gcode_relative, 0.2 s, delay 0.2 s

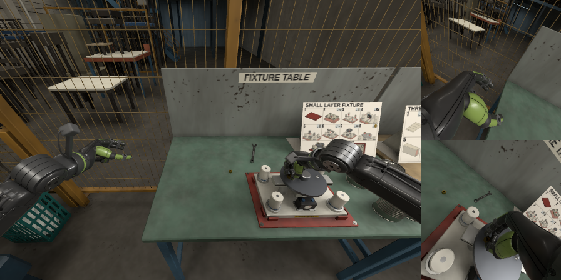R 489 -302 139, 1 -1 -100, 100 -1 1, 4, tips 11 36 124, 24 59 125, 5 52 122, -9 42 56, -22 42 51. L 517 303 233, 54 -61 -57, -74 -67 1, 63, tips 15 -8 124, 24 -86 126, 6 -86 125, -10 -40 66, -21 -39 59. Base. Camera 109 -1 584, 80 0 -59, 0 -100 0

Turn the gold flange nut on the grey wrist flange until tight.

T1 G91 G1 X-0.1 Y0.5 Z0.2 A0.0 B0.0 C0.0 S25.5
T1 M100 (thumb) 1.5 -0.4 1.0
T1 M100 (index) -1.0 -1.1 0.0
T1 M100 (middle) 0.0 3.9 0.4
T1 M100 (ring) -0.9 -0.2 4.0
T1 M100 (little) 0.0 -1.1 1.4
T2 G91 G1 X-0.1 Y0.5 Z-0.1 A0.0 B0.0 C0.0 S63.5
